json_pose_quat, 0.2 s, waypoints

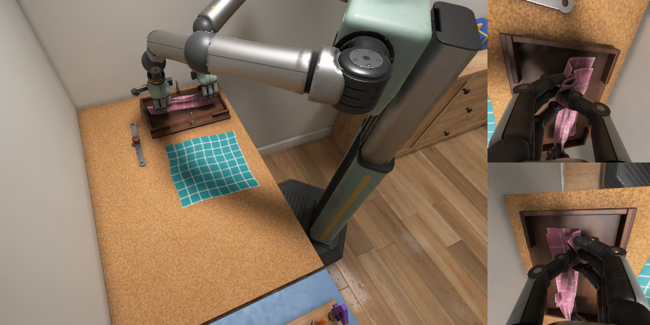R 571 -82 76, 6 -14 -99, -72 68 -14, 0, tips 0 3 143, 23 16 145, 0 19 147, -23 11 145. L 707 57 78, 15 -16 -98, 71 -67 22, 0, tips 0 -4 141, 23 -13 145, 0 -21 146, -23 -5 145. Base. Camera 160 787 903, 14 -57 -81, -94 -33 7
{"right": {"position": [0.571, -0.082, 0.076], "rotation": [0.001, 0.391, -0.917, 0.076], "gripper": 0.000, "thumb": [0.000, 0.003, 0.143], "index": [0.023, 0.016, 0.145], "middle": [0.000, 0.019, 0.147], "ring": [-0.023, 0.011, 0.145]}, "left": {"position": [0.707, 0.057, 0.078], "rotation": [0.103, 0.914, 0.390, 0.038], "gripper": 0.000, "thumb": [0.000, -0.004, 0.141], "index": [0.023, -0.013, 0.145], "middle": [0.000, -0.021, 0.146], "ring": [-0.023, -0.005, 0.145]}, "base": [0.000, 0.000, 0.000]}

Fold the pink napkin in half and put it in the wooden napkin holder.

{"right": {"position": [0.559, -0.069, 0.060], "rotation": [-0.007, 0.380, -0.921, 0.085], "thumb": [0.000, 0.008, 0.139], "middle": [0.000, 0.011, 0.144], "ring": [-0.023, 0.010, 0.145]}, "left": {"position": [0.699, 0.067, 0.062], "rotation": [0.101, 0.919, 0.378, 0.041], "thumb": [0.000, -0.007, 0.139], "middle": [0.000, -0.017, 0.145], "ring": [-0.023, -0.003, 0.145]}}
